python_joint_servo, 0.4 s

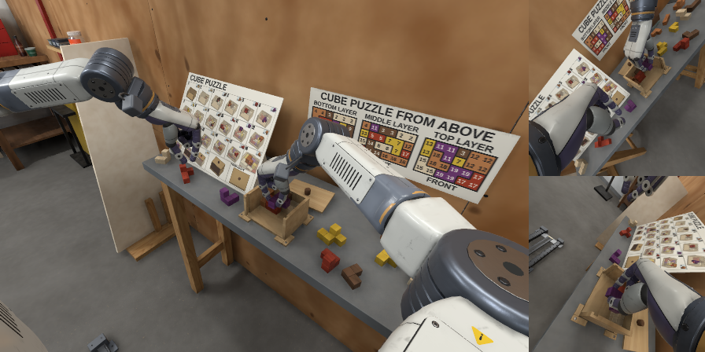R joints 82 14 -87 71 104 -58 -41, 583 76 93, 3 0 -100, -1 100 0, 7, tips 15 30 124, 16 60 126, 7 44 66, -10 42 59, -22 41 53. L joints 81 73 -71 127 73 -69 37, 480 250 192, 0 0 -100, -94 34 0, 0, tips 15 -37 125, 16 -57 126, 6 -43 74, -10 -40 66, -21 -39 60. Torso joints 704. Camera 198 -224 516, 62 53 -59, 65 -76 0
right.servo_j([1.433, 0.238, -1.516, 1.234, 1.818, -1.009, -0.708])
right.gripper.move(0.007)
right.move_thumb(0.015, 0.030, 0.124)
right.move_index(0.016, 0.060, 0.126)
right.move_middle(0.007, 0.044, 0.066)
right.move_ring(-0.010, 0.042, 0.059)
right.move_little(-0.022, 0.041, 0.053)
left.servo_j([1.417, 1.273, -1.246, 2.224, 1.272, -1.208, 0.637])
left.gripper.move(0.000)
left.move_thumb(0.015, -0.037, 0.125)
left.move_index(0.016, -0.057, 0.126)
left.move_middle(0.006, -0.043, 0.074)
left.move_ring(-0.010, -0.040, 0.066)
left.move_little(-0.021, -0.039, 0.060)
torso.move(0.704)

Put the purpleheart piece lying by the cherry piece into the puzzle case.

right.servo_j([1.417, 0.258, -1.536, 1.285, 1.754, -0.943, -0.680])
right.gripper.move(0.000)
right.move_thumb(0.016, 0.038, 0.123)
right.move_index(0.017, 0.053, 0.123)
right.move_middle(0.006, 0.044, 0.066)
right.move_ring(-0.010, 0.041, 0.059)
right.move_little(-0.021, 0.041, 0.053)
left.move_ring(-0.010, -0.040, 0.067)
